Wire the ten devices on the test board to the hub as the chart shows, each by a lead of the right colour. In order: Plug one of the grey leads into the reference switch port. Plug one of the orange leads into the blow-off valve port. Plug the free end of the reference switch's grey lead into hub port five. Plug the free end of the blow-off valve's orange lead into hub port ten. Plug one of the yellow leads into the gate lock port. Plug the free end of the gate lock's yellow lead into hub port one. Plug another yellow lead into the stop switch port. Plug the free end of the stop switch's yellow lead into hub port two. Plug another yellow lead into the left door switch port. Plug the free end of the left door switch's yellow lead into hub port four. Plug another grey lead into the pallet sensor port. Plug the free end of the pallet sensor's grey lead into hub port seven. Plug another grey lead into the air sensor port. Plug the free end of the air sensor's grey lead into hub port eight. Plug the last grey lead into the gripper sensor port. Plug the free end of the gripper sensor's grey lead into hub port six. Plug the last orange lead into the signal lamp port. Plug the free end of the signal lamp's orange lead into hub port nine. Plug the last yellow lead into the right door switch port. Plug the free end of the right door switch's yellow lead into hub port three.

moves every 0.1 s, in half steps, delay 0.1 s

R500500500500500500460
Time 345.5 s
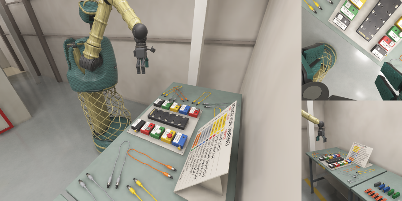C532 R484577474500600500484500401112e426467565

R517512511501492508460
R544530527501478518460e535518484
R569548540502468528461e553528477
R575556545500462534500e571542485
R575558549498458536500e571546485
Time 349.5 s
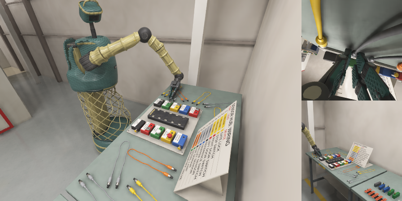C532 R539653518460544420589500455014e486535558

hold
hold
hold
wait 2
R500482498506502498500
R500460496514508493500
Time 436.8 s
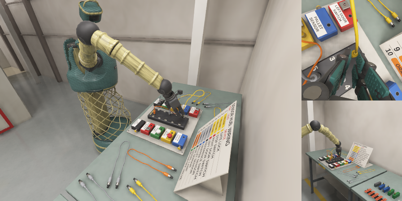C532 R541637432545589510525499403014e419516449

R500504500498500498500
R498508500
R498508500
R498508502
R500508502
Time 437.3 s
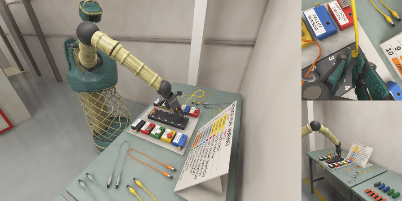C532 R541639432546588510525498403014e420517449

R500510502
R500510502
R500512502
R500516502
R500518500
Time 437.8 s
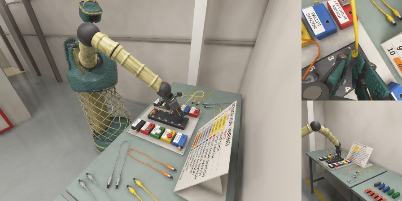C532 R541641432546588510525497403014e420518449

R498518500
R498522500
R498526500
R500528500
R498526502
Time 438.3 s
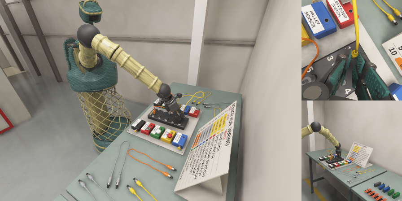C532 R541643432548587510525497403014e420520448

R498530502
R498530502
R502502500500500500500
R500502500500500502500
hold
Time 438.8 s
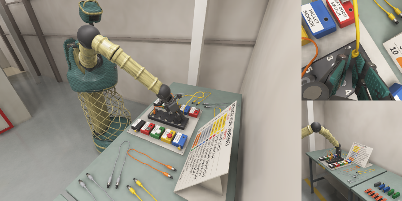C532 R541644432547588510525498403014e420521447

hold
hold
hold
R500500500500500500500
hold
hold
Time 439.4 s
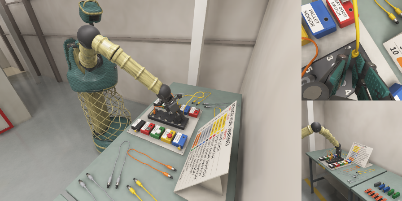C532 R541644432547588510525498403014e420521447

hold
hold
R500498502500500500500
hold
hold
hold
R500498500500500500511
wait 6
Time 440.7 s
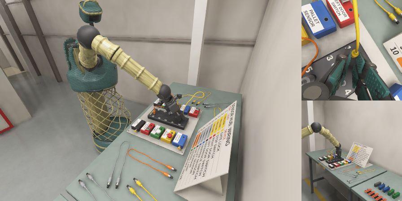C532 R541644431547588511525498403020e420521447

hold
R494492502498500502500
R480464499498500504500
R466434496
R453412493498500504503
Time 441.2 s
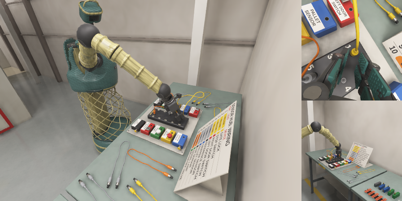C532 R539641431546588510525498403025e419518448

R453402493497500508500
R466398494495500520500
R484396497494500530500
R512396505492500535500
R535402510490500537500
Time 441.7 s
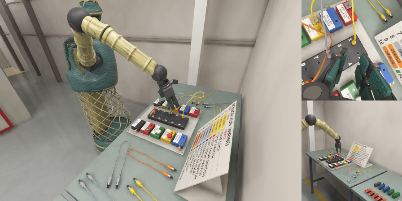C532 R529616429535594507525498403028e412500458

R551408513490500537503
R553410515492500535500
R543412513494500528500
R527422508495500522500
R510454505
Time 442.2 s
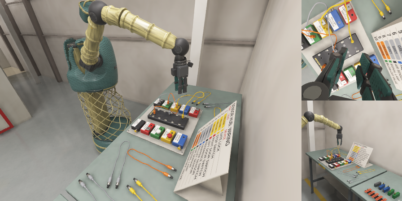C532 R540590432505600500525499403031e432495478

hold
hold
hold
hold
hold
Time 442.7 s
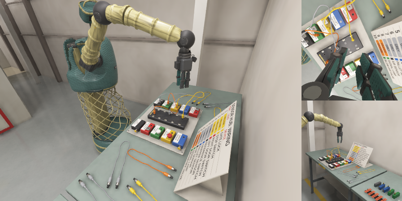C532 R541585432500600500525499403031e435495480

R500498502 B505500500
B518500500
B532500499
B543500498
B548500498
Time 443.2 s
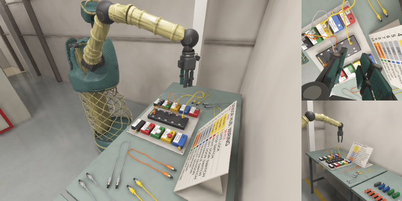C532 R549584432501600499526499403031e443495480

B547500498
B540500499
B528500500
B514500500
hold
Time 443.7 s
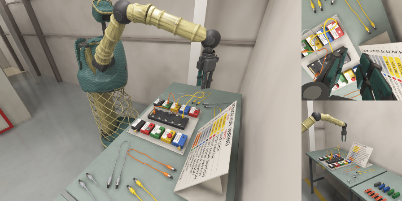C532 R571586427500600500525500403031e465495476

hold
hold
hold
hold
hold
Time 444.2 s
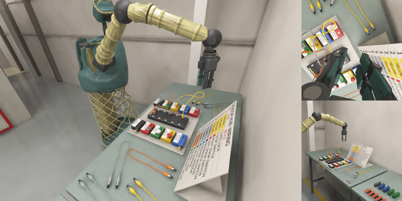C532 R571585427500600499525499403031e465495476

hold
hold
hold
R521490491495488512500
R543484481492476525500
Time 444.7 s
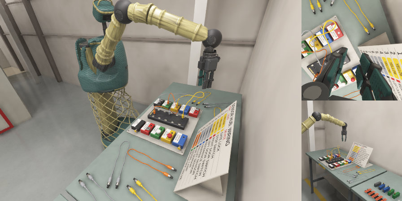C532 R571585428500600499525499403031e465495476

R559510480488470533500
R559542478484468535503
R555562480480466535500
R549568485478464533505
R546572491474462534500
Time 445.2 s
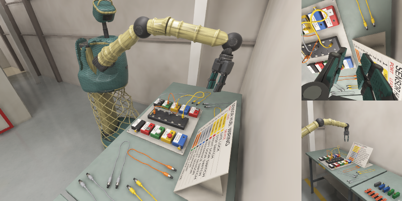C532 R584590422475596485550500413034e491519483

R542574495472462534504
R536578498470462530500
R530582498468462528504
R524584500466462526500
R520588503463462524504
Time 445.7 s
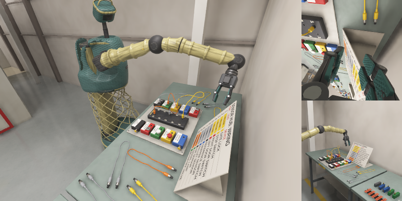C532 R595612420459575448578500438046e511547498

R514592505463462520500
R508592505463464518500
R502584506469470514500
R500572506478478507500
R498544504488488503500
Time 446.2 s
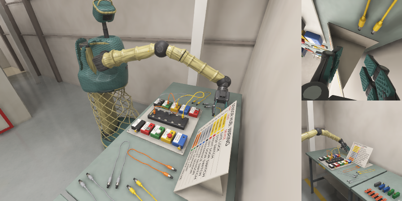C532 R599634421467550420593500462050e518554511

R498516502
hold
hold
R500528502500500502477
R500554504
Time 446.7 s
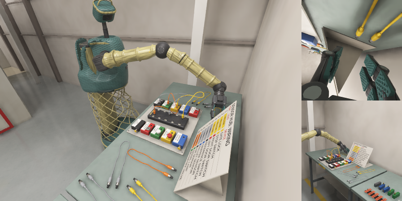C532 R599640421471545416595499467050e519558515

R500562502
R500544500
R498530500
R498518502
R500510502
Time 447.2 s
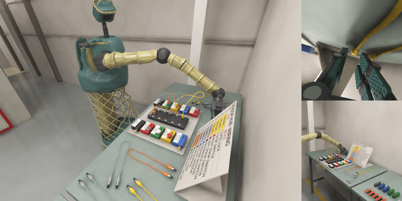C532 R598652421471545416594500467027e520567514

hold
R500502502500500500473
hold
hold
R498502500
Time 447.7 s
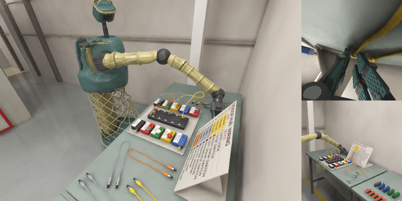C532 R599653422471545416594500467014e520568514

hold
R498502500500500500500
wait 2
R500476498504504500500
R502448496508510497500e490470477
R500416494514520493500e485460459
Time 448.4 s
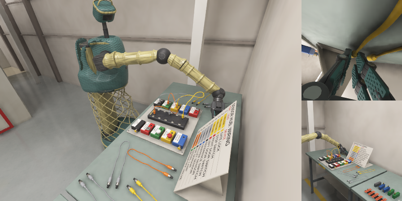C532 R599648421469547418593500464014e520565512

R495400492519530491500e481470449
R489394489525536488500
R483392487525538486500
R473392486525538482500
R465394486523540480500
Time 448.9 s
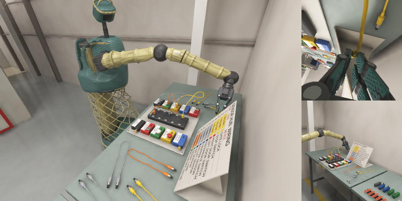C532 R596624418455565439580499440014e515558501

R457396487523542478500
R449404487523542477500
R441406488520544475500
R433410488518544473500
R425416489518544471500e421376463
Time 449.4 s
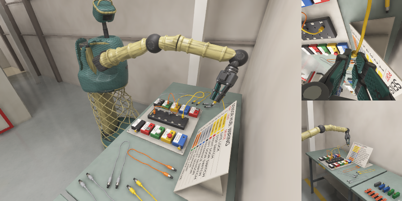C532 R581596414456586474549498413014e500533485

R417426491516544469500e410368472
R411438492512542469500e405366490
R405450492508542469500e408372508
R399466492506542470500e400380510
R393484495504542470500
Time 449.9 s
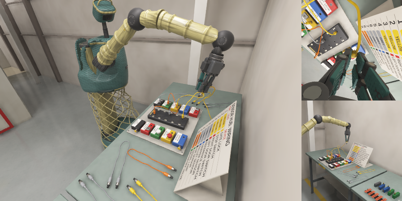C532 R557582412477597496511499401014e476499484

R391510493500542468500
R397530493498542468500
R409552494496542468500
R420566495494540468500
R431580494490540471500
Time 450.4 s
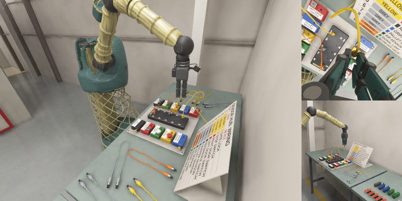C532 R533590410504600497476499403014e452481483

R442588496488540471500
R454596495484540473500
R466598494482540473500
R480602495482538475500
R492600495483534479500
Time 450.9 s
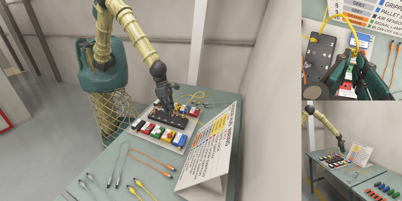C532 R520618408528593477439499421014e446479482

R499588492487524487500
R505568492492514493500
R506550494494506496500
R504536496498502498500
R502520500
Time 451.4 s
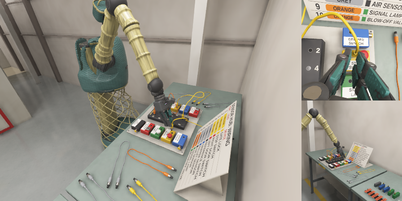C532 R520635406530589466429498429014e455486479

hold
hold
hold
hold
hold
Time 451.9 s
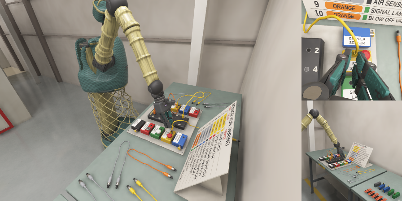C532 R520637406531589467429498429014e456488477

hold
R500502502498500498500
R500506500498500496500
R500510500498500496500
R500510500
R500510502
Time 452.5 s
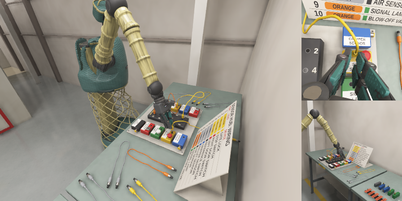C532 R521638406532588466429499429014e455488476

R500508502
R500510502
R500512502
R500514502
R500516500
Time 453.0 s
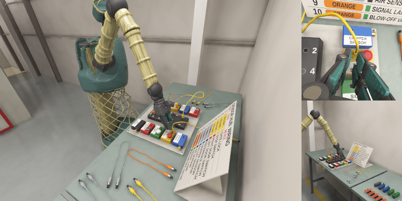C532 R521641406533588465429499429014e456490474

R500518500
R500520500
R498524502
R500522500
R500524502
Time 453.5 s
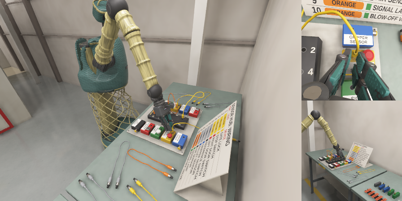C532 R521643406534587464429499429014e457491473

R502502500500500500500
R500500500504500502500
hold
hold
hold
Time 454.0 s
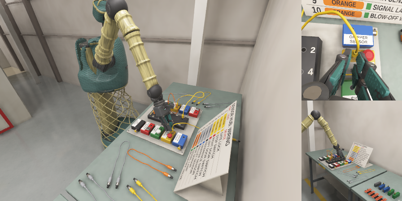C532 R521643406534587465429499429014e456491472

hold
R500504502502500502500
R500508502
hold
hold
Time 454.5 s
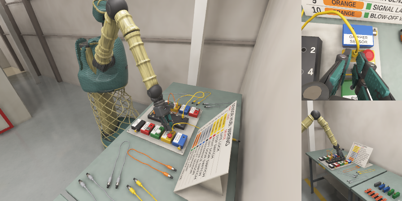C532 R521643406534587465429499430014e456491472

R500500500500500500500
hold
hold
hold
R500498502
hold
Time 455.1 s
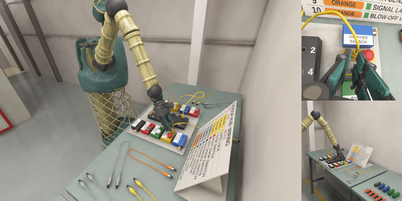C532 R521643406534587465429499429014e456491472

hold
hold
R500498500500500500511
hold
hold
R500500502
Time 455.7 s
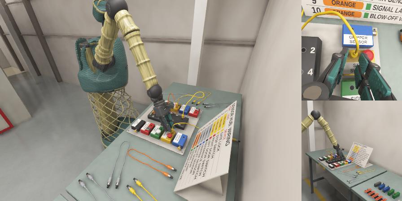C532 R521643405534587465429499430025e456491473

R498494504
R489476513502500502500
R481454523502504504500
R484436529506518506500
R498428528511534509500
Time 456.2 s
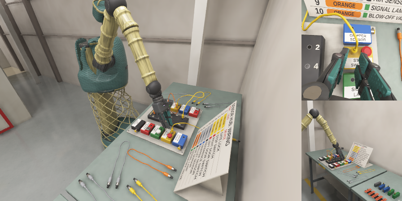C532 R518634409530589466425500433025e456484481

R522432527513544511500
R541442521515548511495
R555454514517550509500
R561462508516548507494
R565470506516548505500
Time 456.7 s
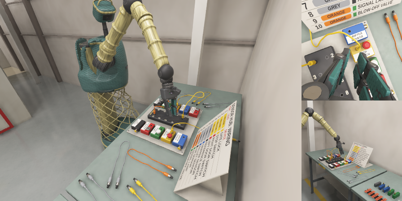C532 R528619414509595471404500471015e478487511

R565476506516548505495
R565480506518548503500
R564484502518548499500
R564490500518546497500
R564498500518546497490
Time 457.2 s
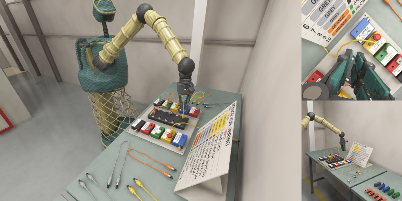C532 R546614415498599486401500515010e494501516

R564508500516546495500
R560518498516544495500
R544532499512536493500
R528538498508524493500
R512526499506512496500
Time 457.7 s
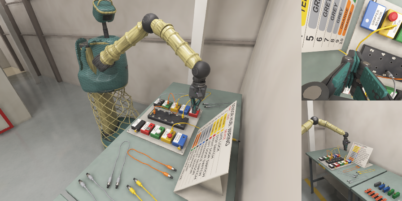C532 R559621415499600499412499548000e500514508

R504508502502504498500
R498498502
R498496502
hold
hold
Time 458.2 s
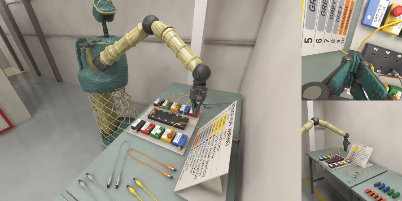C532 R560621415499600500413500550000e500515507

hold
hold
R498504500
R498532496
R496562494
R498586494e519542485
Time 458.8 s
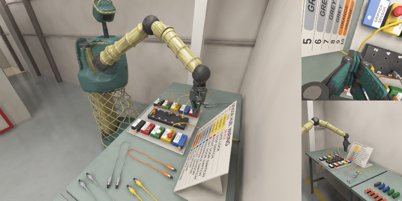C532 R560626415500600499413500550000e502518505

R498596498e521550485
R498590500e519548485
R498580502e515542485
R500560502e511532489
R500542502e508524493
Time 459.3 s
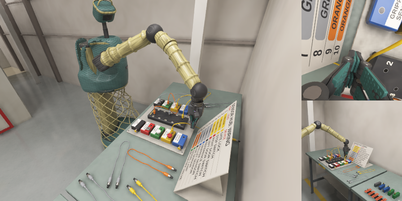C532 R559648414499600500413499550000e506528502

R502522506
R505508512500502498500
R511500519500504498500
R518500529500508500500
R529500538500516500500
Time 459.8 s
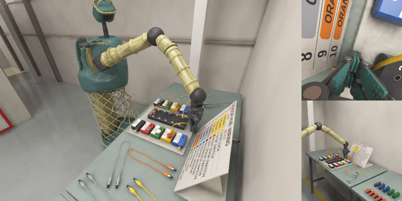C532 R561654416500600500414500551000e507532502

R541498543500524500500
R555498547500530500500
R565500546500532500500
R573504545500530500500
R577508545500528500500
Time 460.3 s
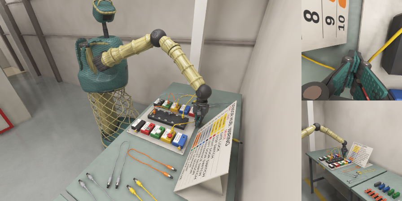C532 R575654428500600500430500571000e514539513

R575508549500522500500
R574504553500516500500e518540533
R567500552500510498500e516536531
R563498550500506498500e514532523
R553500543e509526515
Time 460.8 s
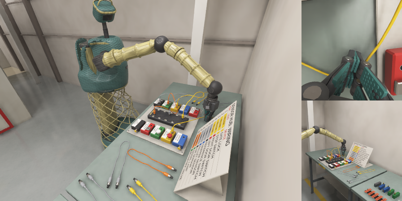C532 R594656441499600500442500581000e519550521

R546500533e505520510
R532500524
R519496515
R498484502500504498500
R483470491500510500500
